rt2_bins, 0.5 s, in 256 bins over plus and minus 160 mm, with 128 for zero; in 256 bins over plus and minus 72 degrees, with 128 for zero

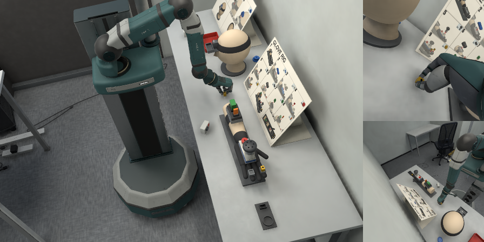R 47 480 22, -10 2 -99, 15 99 0, 2, tips 15 34 124, 17 57 125, 6 43 67. Base. Camera 1276 204 1383, -63 1 -78, 18 98 -13

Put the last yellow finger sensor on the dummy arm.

0 126 170 180 128 128 128 255 128 128 128 128 128 128 128 128 126 128 128 128
